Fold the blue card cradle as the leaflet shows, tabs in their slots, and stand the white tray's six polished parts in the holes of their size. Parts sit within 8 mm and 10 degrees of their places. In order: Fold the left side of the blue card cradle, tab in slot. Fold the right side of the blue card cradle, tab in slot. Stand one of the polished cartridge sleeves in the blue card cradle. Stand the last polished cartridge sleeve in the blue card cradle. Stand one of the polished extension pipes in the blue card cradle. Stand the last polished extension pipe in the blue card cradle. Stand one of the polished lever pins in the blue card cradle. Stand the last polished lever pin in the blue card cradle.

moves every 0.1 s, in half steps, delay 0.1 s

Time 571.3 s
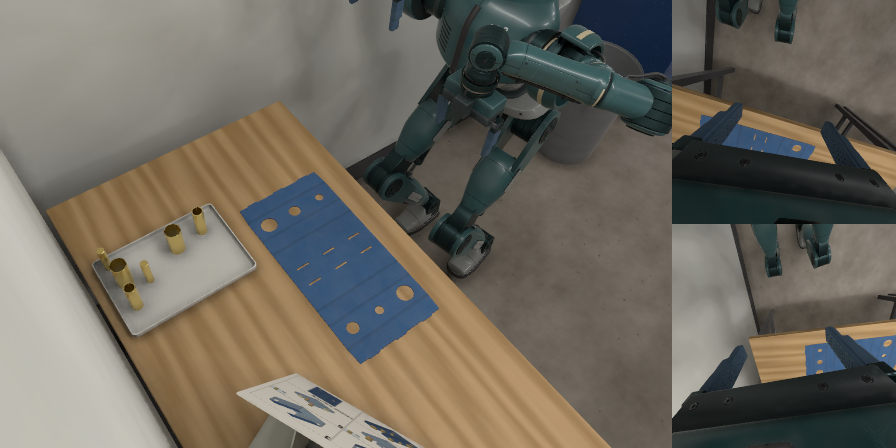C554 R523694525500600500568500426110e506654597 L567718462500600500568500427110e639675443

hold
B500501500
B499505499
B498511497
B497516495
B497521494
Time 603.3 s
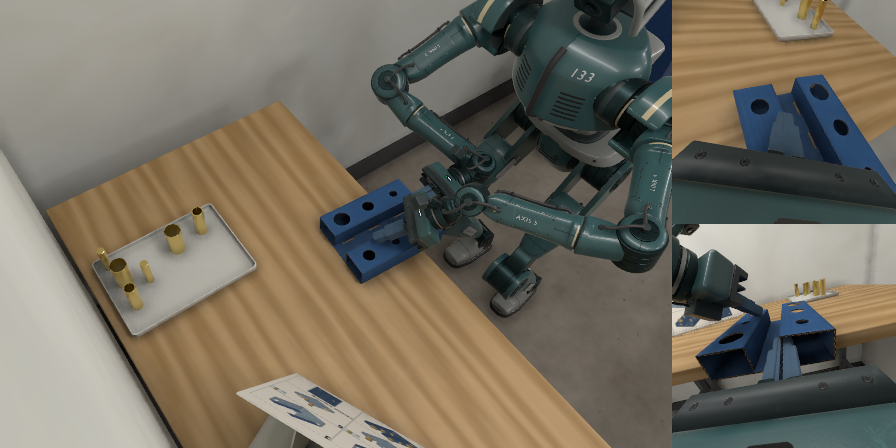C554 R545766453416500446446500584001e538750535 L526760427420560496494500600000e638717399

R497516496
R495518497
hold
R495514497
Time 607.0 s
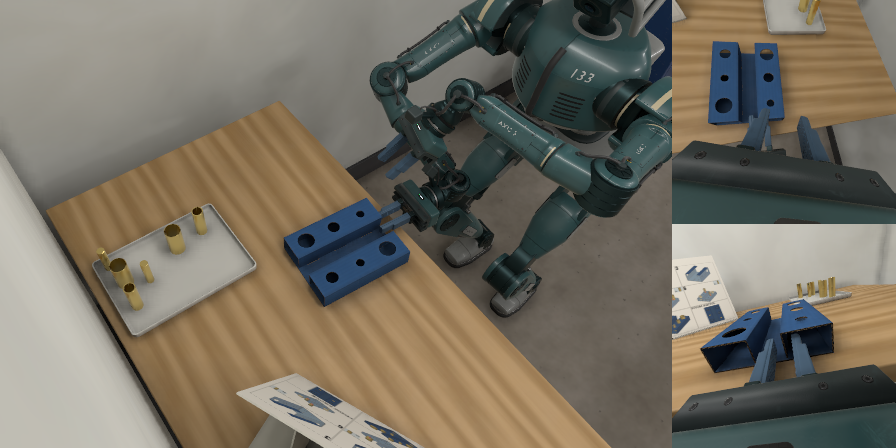C554 R530766442416499446446500584022e537747533 L530735454438576481471501596040e619696414

R541500542
R508492558505498495500
R468482572509496490500e458466578
R447476582510492488500e452448601
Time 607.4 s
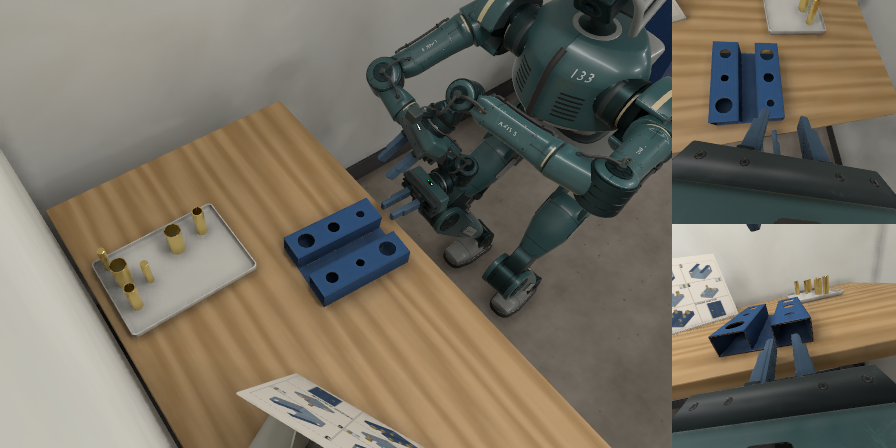C554 R532765454417505444444499583022e532745543 L530735454438576481471501596040e619696414

R443476585512492488500
R439474581512492488500
R436470576514492486500
R432466568519490481500
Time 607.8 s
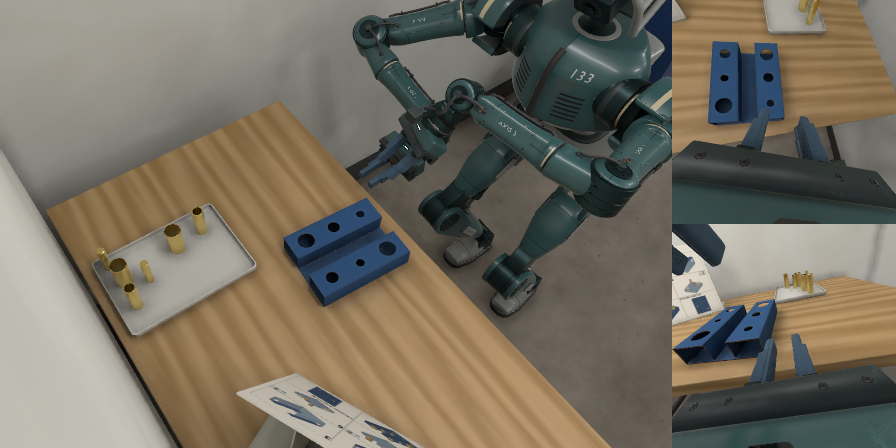C554 R519759471422518440439497579022e526733568 L530735454438576481471501596040e619696414

R429460561525486478500
R427456551526482473500
R428452543527482469500
R431450536527482469500
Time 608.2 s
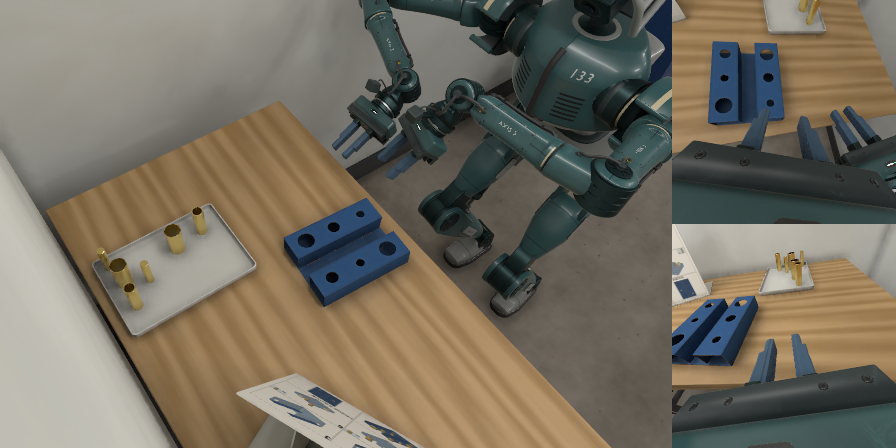C554 R503750482435544437429495570022e529716591 L530735454438576481471501596040e619696414

R436452531526482471500
R436454531526484471500
R437452533526484471500
R448458529522484476500
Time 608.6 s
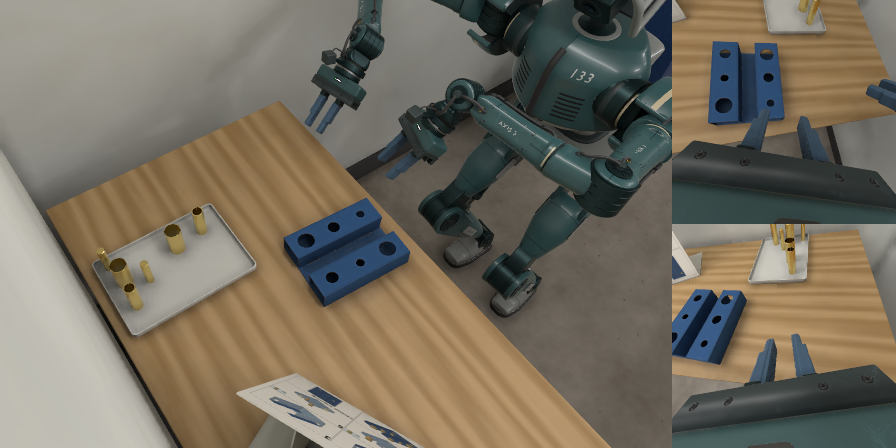C554 R488739489454567441420498560022e531706595 L530735454438576481471501596040e619696414

R465472520515486483500
R481486509511492490500
hold
hold
